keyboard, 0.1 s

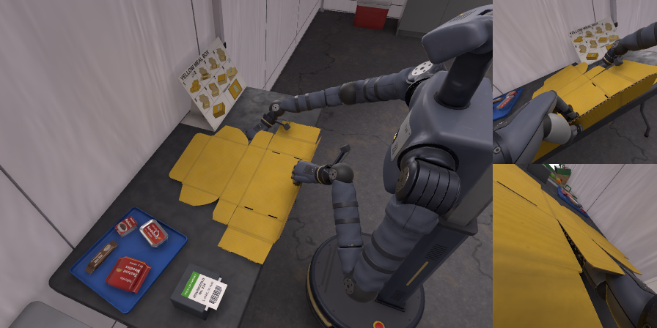R 4 1027 1028, -16 98 -11, -82 -20 -54, 30, tips 55 104 74, 27 144 97, 4 154 101, -18 145 98, -40 122 85. L 185 885 752, 2 93 38, 88 17 -45, 0, tips 15 -38 124, 21 -51 126, 4 -51 125, -12 -49 121, -27 -49 109. Base. Camera 1759, -2 73 68, 100 3 0

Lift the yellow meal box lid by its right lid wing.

L> d1 f1 w1
